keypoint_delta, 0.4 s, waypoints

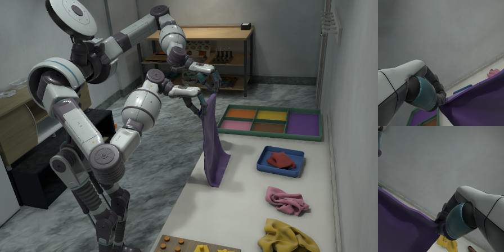R 9 643 1385, 41 90 -12, 87 -43 -26, 0, tips 20 49 153, 31 64 155, 5 61 154. L 80 628 1622, 37 92 -11, -88 38 27, 0, tips 24 -58 151, 30 -67 153, 6 -61 154. Base. Camera 1024, -3 45 89, 100 7 0

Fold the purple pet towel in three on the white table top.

R470522509481507505482510505t505533485i497479490m501489494 L469523509482506507483509507t501476489i500514494m501509495
